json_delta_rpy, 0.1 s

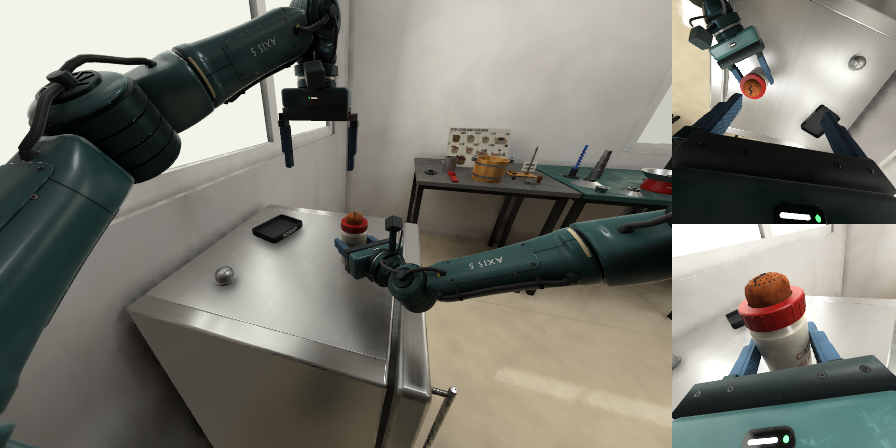R 573 66 919, 81 57 -14, 58 -82 0, 60. L 540 130 1110, 0 0 -100, 0 100 0, 110. Base. Camera 119 17 1208, 87 17 -47, 19 -98 0

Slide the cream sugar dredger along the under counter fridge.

{"right": {"position": {"x": -12.1, "y": 1.2, "z": 0.0}, "rotation": {"roll": 0.0, "pitch": 0.0, "yaw": 0.3}, "grip": 0.45}}
